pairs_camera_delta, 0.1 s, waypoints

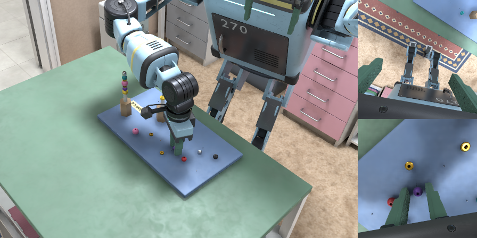R -9 79 1140, -5 74 67, -32 -65 69, 27. L 233 -252 1040, -6 74 67, -85 -39 35, 110. Base. Camera 854, 6 -74 -67

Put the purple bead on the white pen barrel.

R: position x=+0 y=+0 z=+0 grip=-27 | base forward=+0 left=+0 turn_left=+0.0
